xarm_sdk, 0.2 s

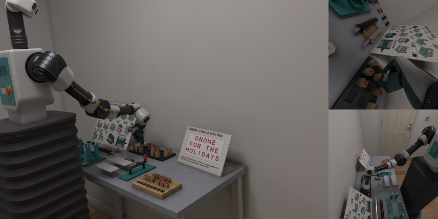R 611 -42 57, 34 -3 -94, 9 100 0, 4, tips 15 32 124, 16 60 125, 7 44 69, -10 41 61, -21 40 55. Base. Camera -597 -1271 595, 75 63 -20, 63 -77 -8
arm.set_servo_cartesian([611.0, -41.5, 57.0, -180.0, 19.7, 174.8])
arm.set_gripper_position(39)
arm.move_thumb(14.6, 32.4, 123.7)
arm.move_index(15.6, 59.9, 124.7)
arm.move_middle(6.7, 43.6, 69.2)
arm.move_ring(-9.8, 40.6, 60.8)
arm.move_little(-20.8, 40.3, 55.0)
base.move(0.0, 0.0, 0.0)

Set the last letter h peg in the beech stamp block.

arm.set_servo_cartesian([606.3, -50.1, 82.3, -179.6, 19.3, 172.4])
arm.set_gripper_position(0)
arm.move_thumb(16.9, 48.3, 118.7)
arm.move_index(18.4, 45.4, 119.4)
arm.move_middle(6.6, 43.6, 67.1)
arm.move_ring(-9.9, 40.5, 58.6)
arm.move_little(-20.9, 39.8, 53.8)
base.move(-0.1, 0.1, 0.0)
